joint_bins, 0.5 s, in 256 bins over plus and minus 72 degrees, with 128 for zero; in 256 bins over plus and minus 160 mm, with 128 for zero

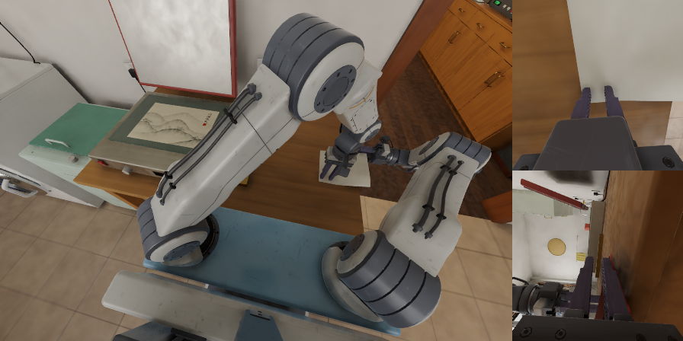R joints 34 82 61 63 109 123, 731 -238 810, 2 100 0, 0 0 -100, 13. L joints -48 43 94 0 43 48, 594 -170 793, 0 0 -100, -1 -100 0, 20. Torso joints 608. Camera 228 15 1335, 52 12 -84, 22 -98 0

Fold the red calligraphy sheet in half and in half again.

151 122 129 130 130 91 40 130 126 132 128 126 92 64 128
